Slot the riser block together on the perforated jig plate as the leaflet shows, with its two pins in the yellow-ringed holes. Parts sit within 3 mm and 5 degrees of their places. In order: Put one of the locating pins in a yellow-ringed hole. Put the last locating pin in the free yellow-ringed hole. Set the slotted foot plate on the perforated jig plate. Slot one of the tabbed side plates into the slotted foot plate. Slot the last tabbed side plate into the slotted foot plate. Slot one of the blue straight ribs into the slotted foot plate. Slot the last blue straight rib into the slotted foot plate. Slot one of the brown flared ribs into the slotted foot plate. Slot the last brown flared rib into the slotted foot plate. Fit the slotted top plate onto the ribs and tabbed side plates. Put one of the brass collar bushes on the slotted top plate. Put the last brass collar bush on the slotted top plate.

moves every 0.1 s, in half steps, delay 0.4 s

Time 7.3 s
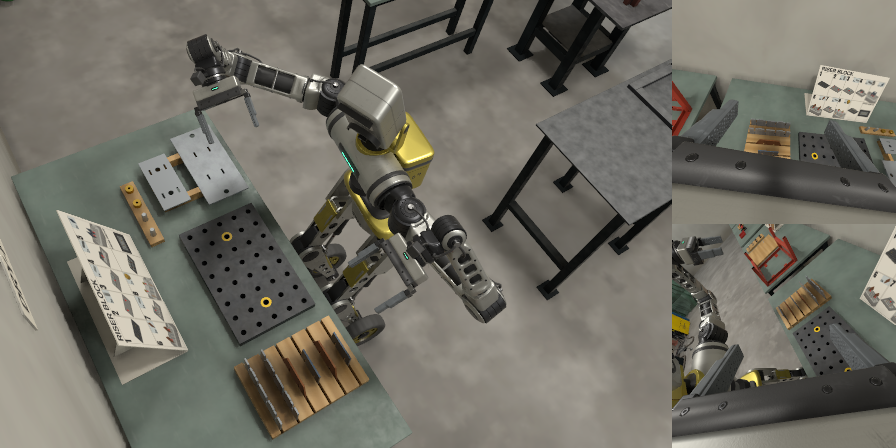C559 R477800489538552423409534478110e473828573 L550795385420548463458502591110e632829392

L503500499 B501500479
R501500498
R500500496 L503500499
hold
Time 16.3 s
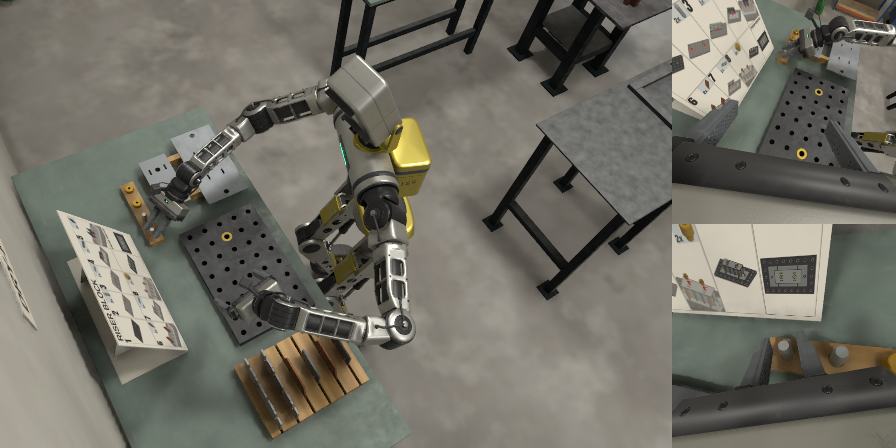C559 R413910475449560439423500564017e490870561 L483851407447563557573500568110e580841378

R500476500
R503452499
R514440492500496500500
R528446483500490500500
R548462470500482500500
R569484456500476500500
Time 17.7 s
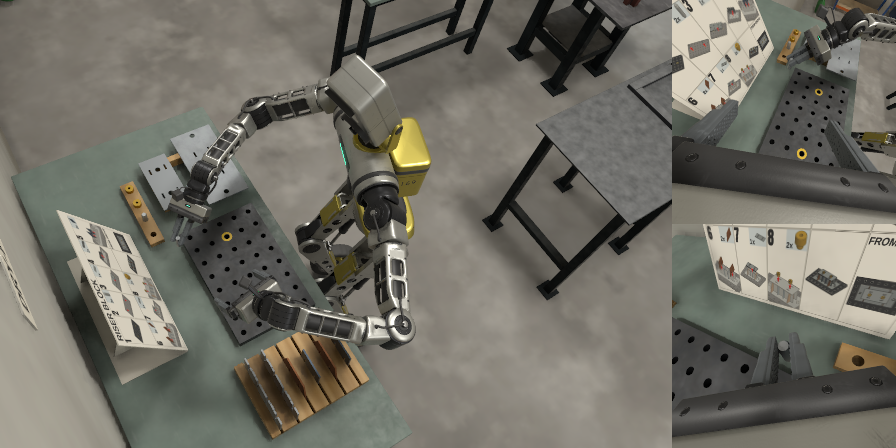C559 R438897459469560426408500538015e489868563 L483851407447563557573500568110e580841378

R596502443500466500500
R596506443500466500500
R595508445500468500500
R597506446500468500500
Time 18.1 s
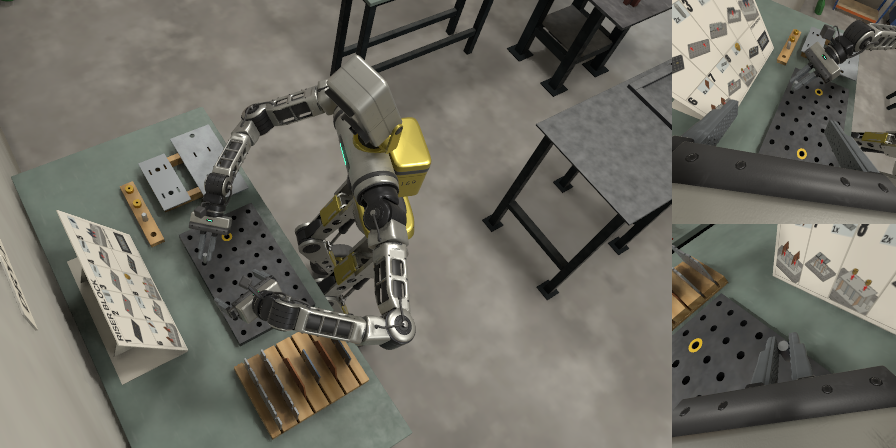C559 R460896446489560421401500513015e489870557 L483851407447563557573500568110e580841378

R594506447500468500500
R589506449500468500500
R572508459500474500500
R552510471500482500500
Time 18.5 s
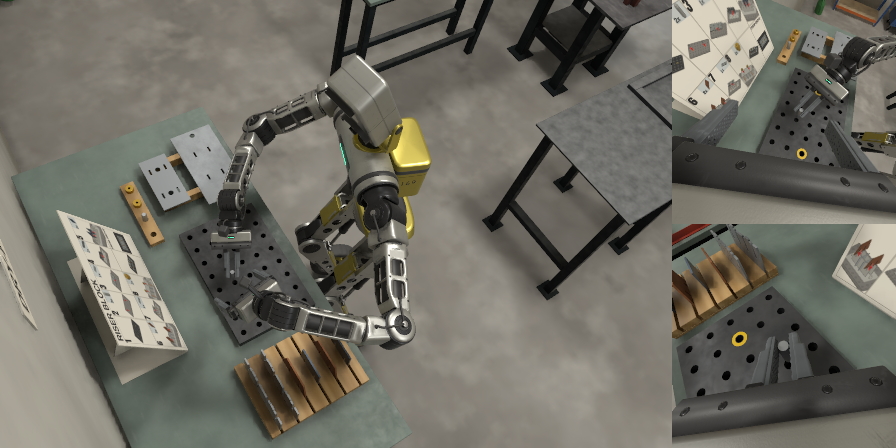C559 R480897434509560421401500488015e491871547 L483851407447563557573500568110e580841378

R530520484500490500500
R513528494
R502520501
hold
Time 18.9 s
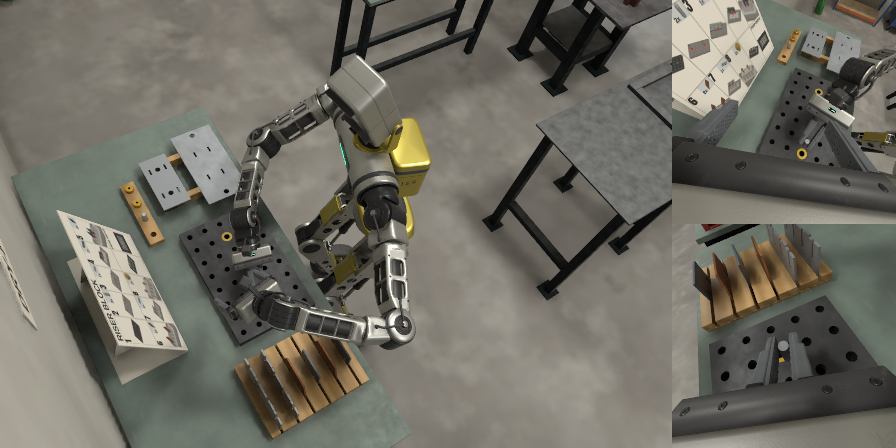C559 R499899423527560425406500466015e495871535 L483851407447563557573500568110e580841378

R498500499
hold
R500500500
R500504500
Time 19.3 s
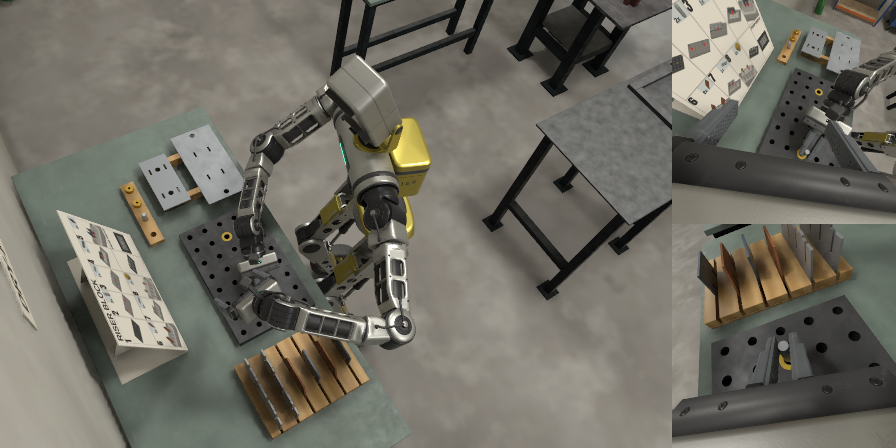C559 R504904421531560426408500462015e498873533 L483851407447563557573500568110e580841378

R500508500
R500510500
R500510500
R500510500
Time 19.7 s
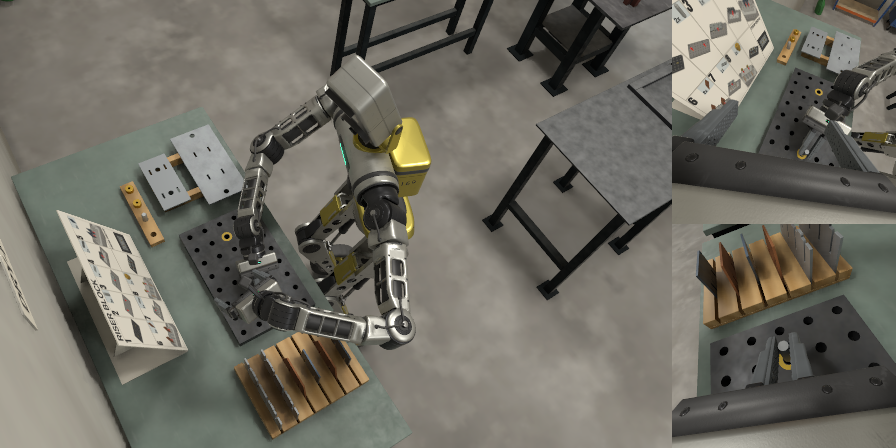C559 R503904421530560426408500462015e498873533 L483851407447563557573500568110e580841378

R500512500
R498514499500500500500
R498516499
R498512499
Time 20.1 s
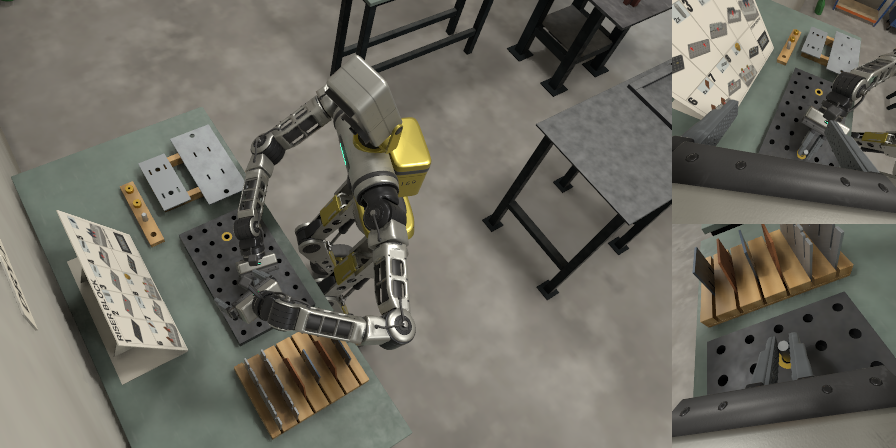C559 R503906421531560426408500462015e498874533 L483851407447563557573500568110e580841378

R498510499
R498512499
R498510499
hold
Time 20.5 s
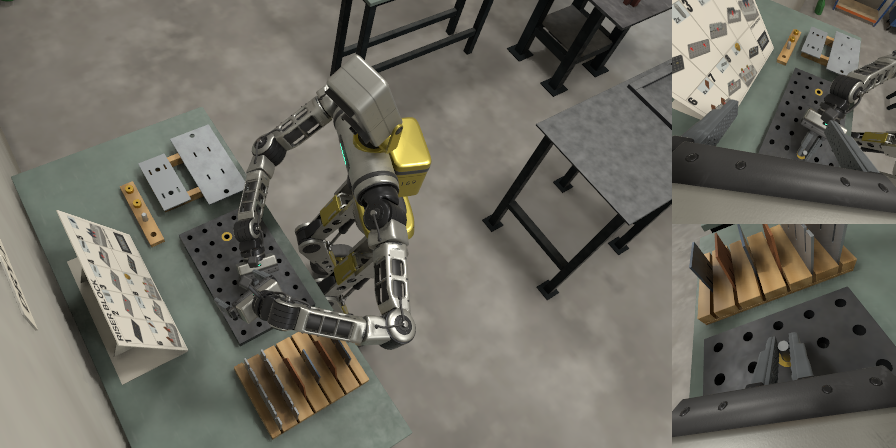C559 R504908421531560427408501462015e499875532 L483851407447563557573500568110e580841378

hold
R500500500
hold
hold
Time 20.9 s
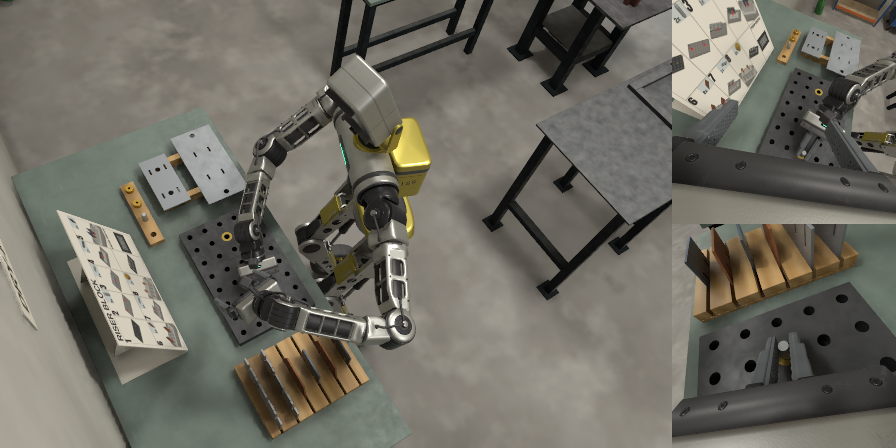C559 R504910421531560426408501462015e500875532 L483851407447563557573500568110e580841378

hold
R500500500500500500517
hold
hold
hold
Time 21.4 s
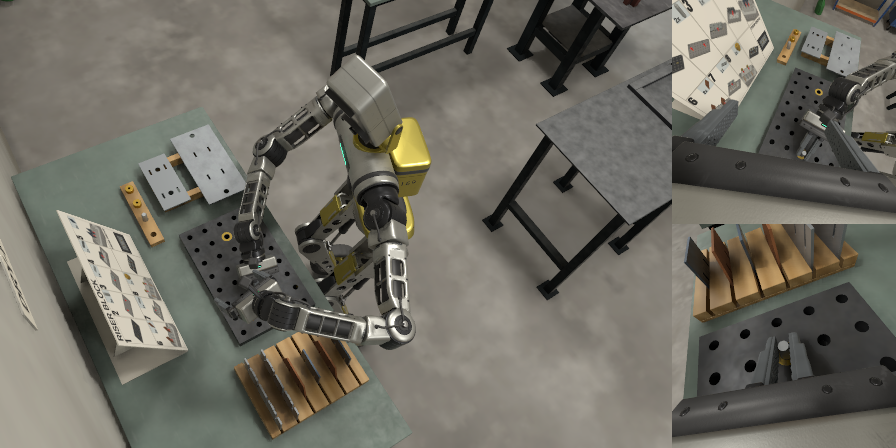C559 R504910421531560426408500462015e500876533 L483851407447563557573500568110e580841378

R499492502
R495474507
R487456516
R477450525500504500500
R465458534500510500505
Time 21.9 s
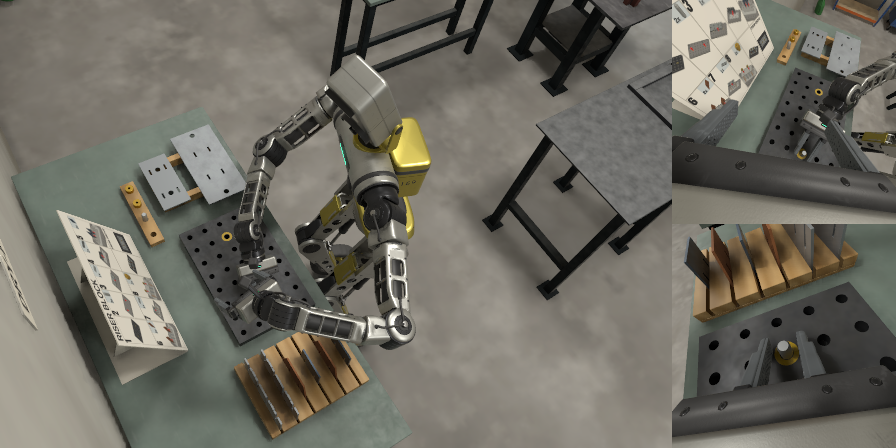C559 R504910421531560426408500462032e500876533 L483851407447563557573500568110e580841378

R447476542500518500500
R432492548500522500500
R420498557500526500500
R414500561500530500500
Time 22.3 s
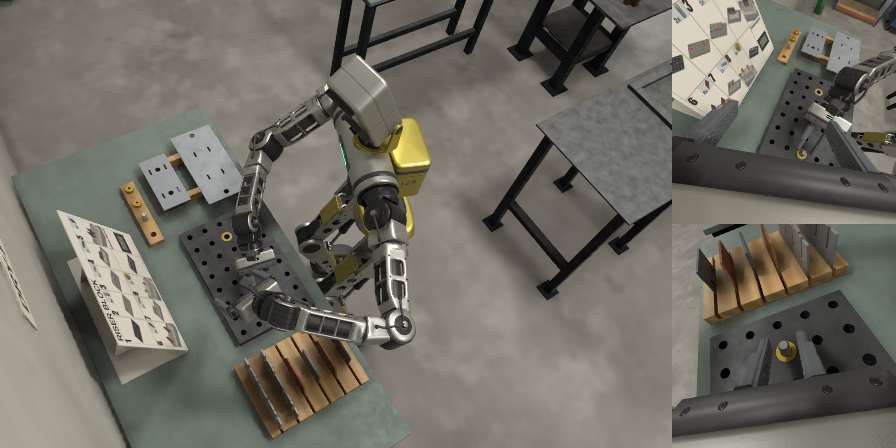C559 R501902424530560426407500463032e496873536 L483851407447563557573500568110e580841378

R409500563500530500500
R409500563500530500505
R409500563500530500500
R410502564500530500500
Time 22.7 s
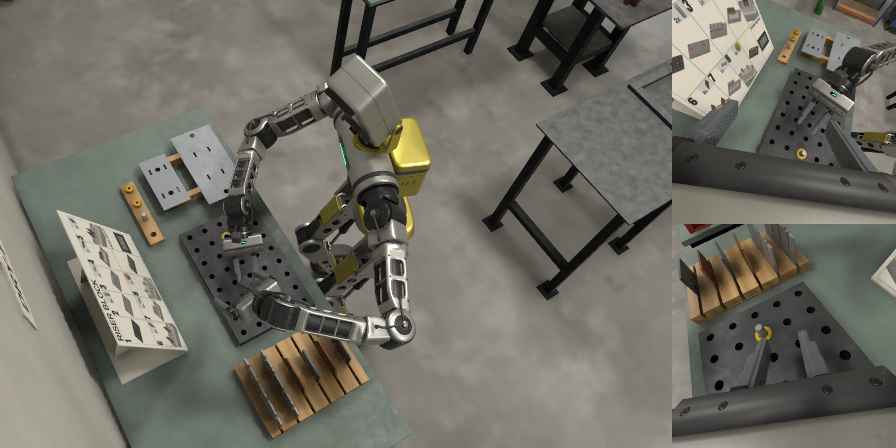C559 R487899435517560422402500478037e492872548 L483851407447563557573500568110e580841378

R410502565500530500500
R408500565500532500500
R408500565500532500500
R410500565500530500503
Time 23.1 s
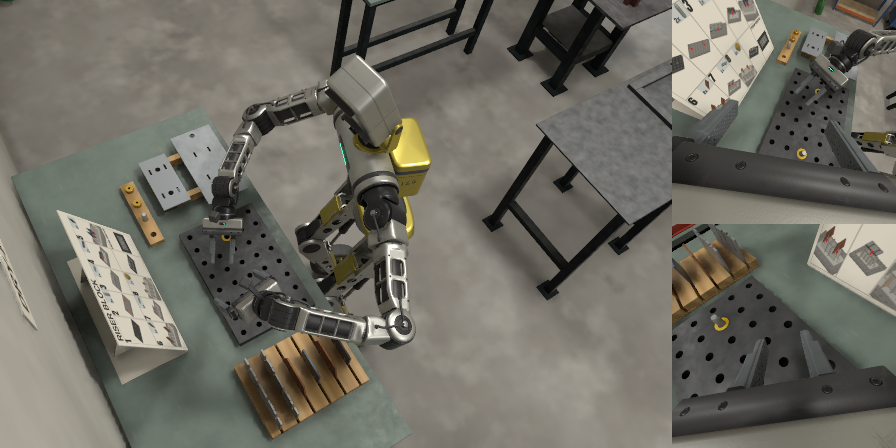C559 R467899448499560420400500501042e490871561 L483851407447563557573500568110e580841378

R410500565500530500500
R409500567500530500497
R409500567500530500500
R410500565500530500500
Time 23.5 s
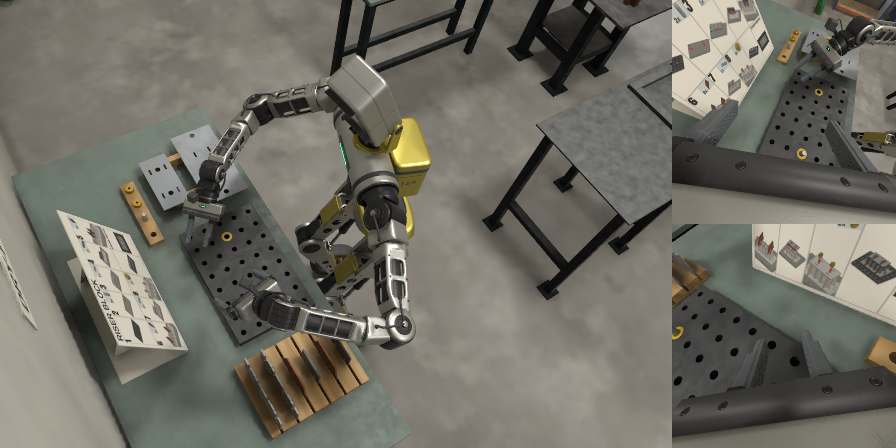C559 R447899463481560422403500524042e490870570 L483851407447563557573500568110e580841378

R414500565500530500500
R423500560502528501500
R439500545502522501500
R461500528500514500500
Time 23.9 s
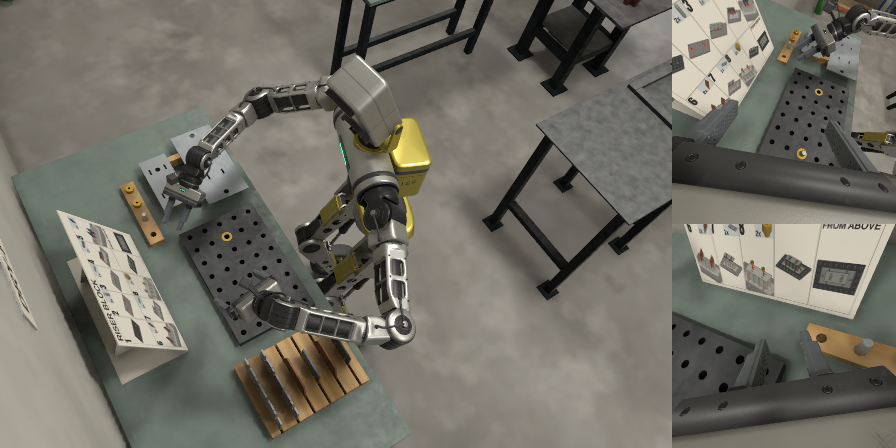C559 R427899477464560429411501545040e490868574 L483851407447563557573500568110e580841378

R482500512
R496500505
hold
hold
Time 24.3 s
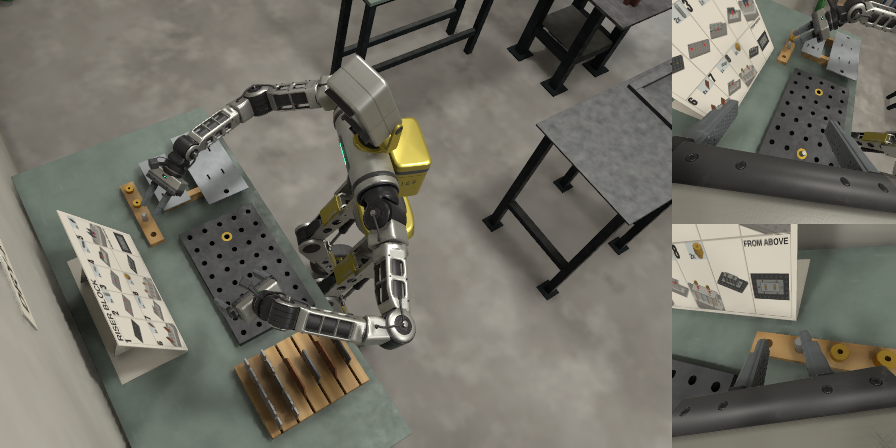C559 R411899490451560437422500562040e489866575 L483851407447563557573500568110e580841378

R496518494500500500496
R490534487500500500492
R489538485
R490534487
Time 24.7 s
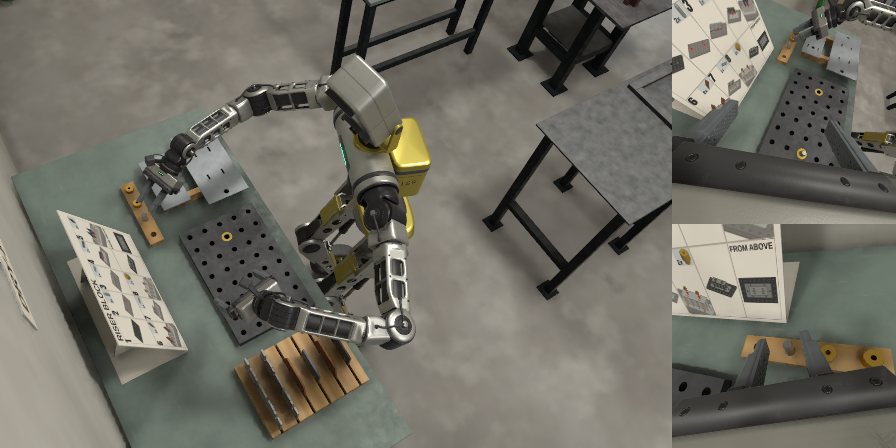C559 R408899491449560439423500564040e489866575 L483851407447563557573500568110e580841378

R491532490
R492528493
R496516494
hold
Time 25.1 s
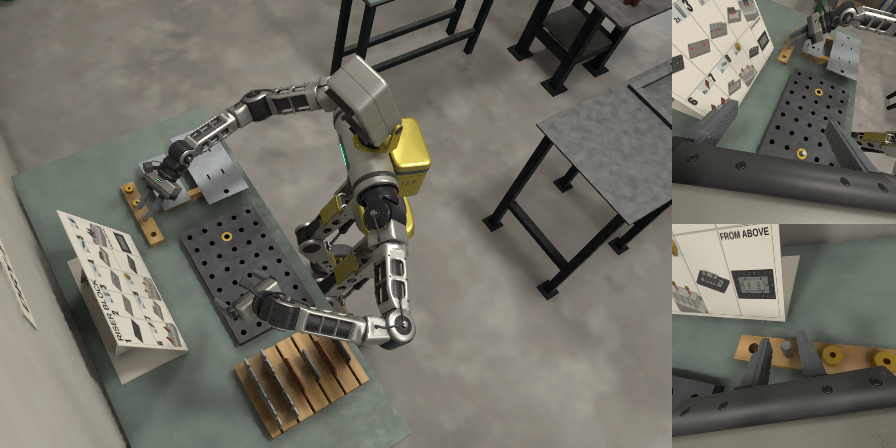C559 R406906489449560439423501564032e489867571 L483851407447563557573500568110e580841378

hold
R502500501502500501468
hold
hold
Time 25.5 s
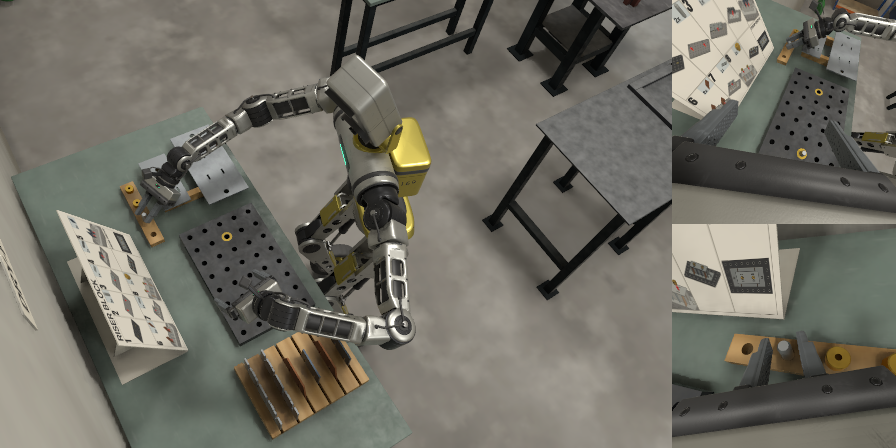C559 R405910487449560439423500564032e489869566 L483851407447563557573500568110e580841378

hold
hold
hold
R500476500
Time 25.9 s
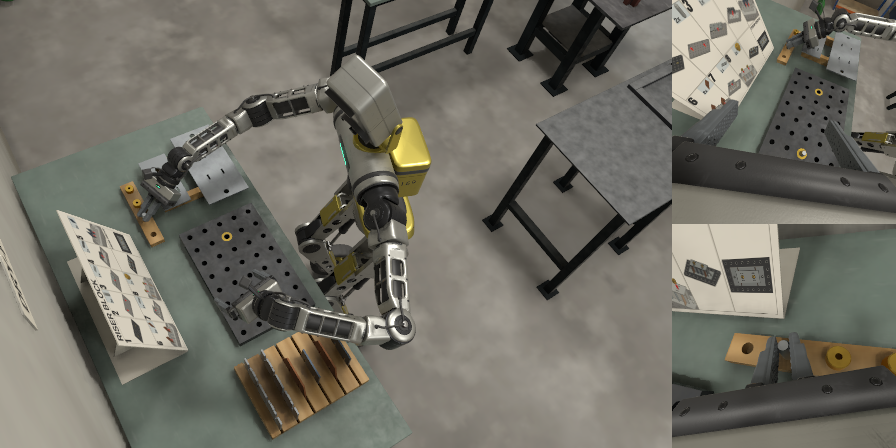C559 R405910488449561439423500564015e489869566 L483851407447563557573500568110e580841378

R500452500
R512440498500498500500
R528446494500494500500
R552462488498490499500
R573480484498486499500
R592494480500482500500
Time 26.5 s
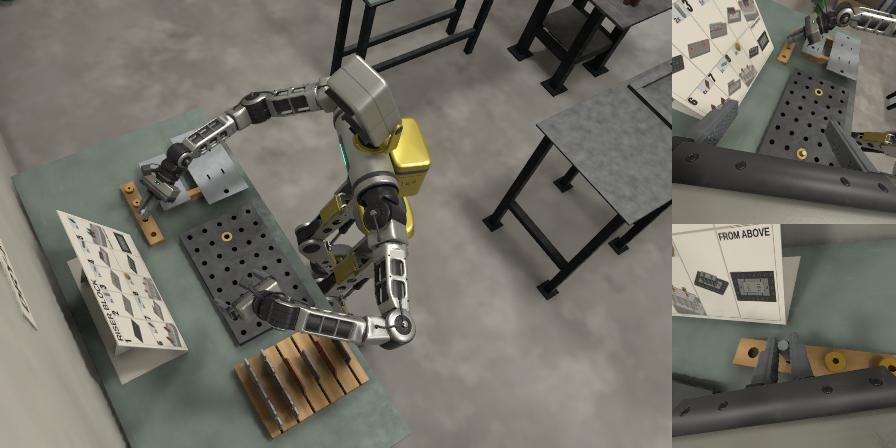C559 R406904487449561439423500564015e488867568 L483851407447563557573500568110e580841378

R603496478500478500500
R608498478500478500500
R608502476500478500500
R608506476500478500500
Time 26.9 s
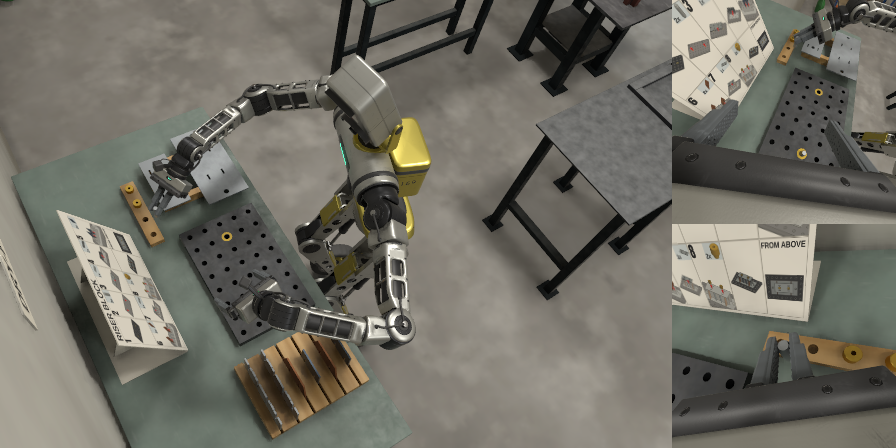C559 R418897485454560435418500557015e489866575 L483851407447563557573500568110e580841378

R606508475501478498500
R603510478501478498500
R598510481500480500500
R579510484500484500500
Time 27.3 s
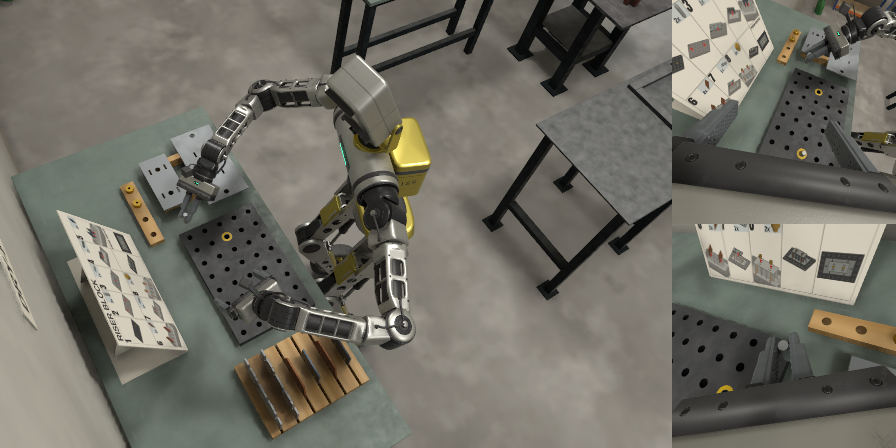C559 R442897480465560428410499544015e493869583 L483851407447563557573500568110e580841378

R559514487500488500500
R533522492500492500500
R512528496
R502520501
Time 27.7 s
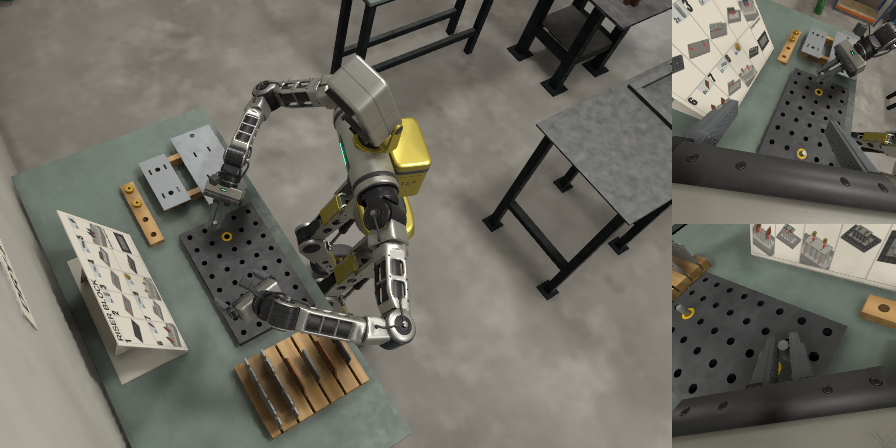C559 R463899476476561424405499530015e496873586 L483851407447563557573500568110e580841378

hold
R500500500
hold
hold
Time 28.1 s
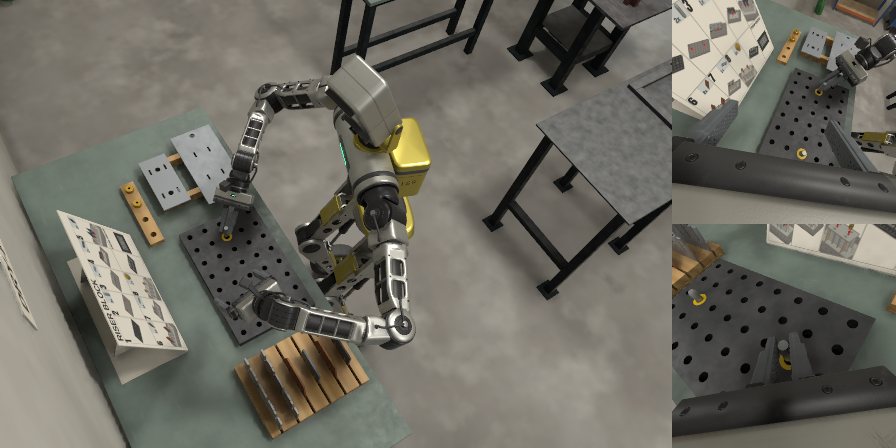C559 R469903474479561423403499525015e498876586 L483851407447563557573500568110e580841378

R500502500
R500506500
R502510501
R502510501e499498502
R500510500
R497510501
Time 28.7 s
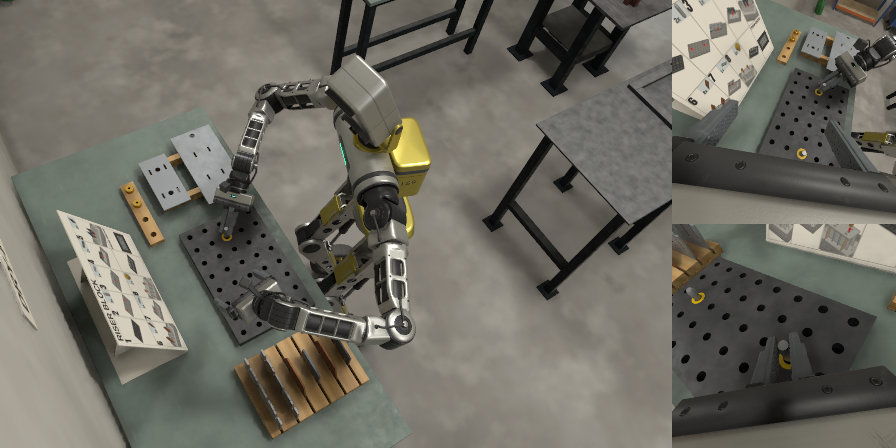C559 R469904474479561423403499525015e499876586 L483851407447563557573500568110e580841378

R500512500
R500514500
R500512500
R500510500
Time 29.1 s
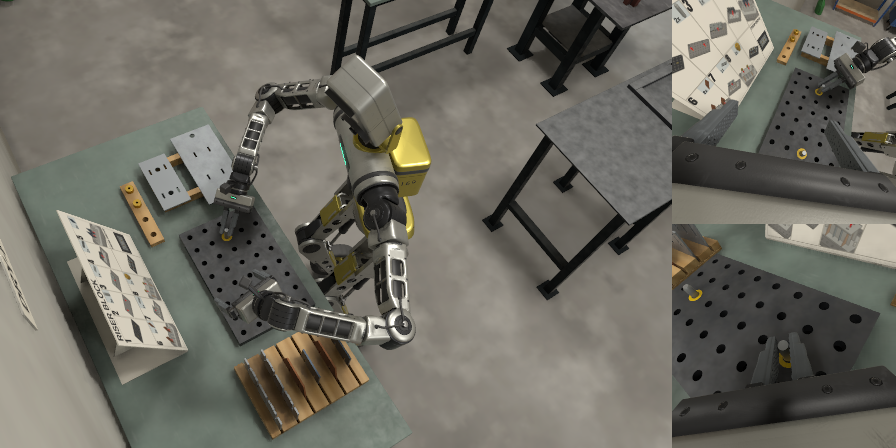C559 R470906474479561423403499525015e499876586 L483851407447563557573500568110e580841378

R500510500
R500510500
hold
hold
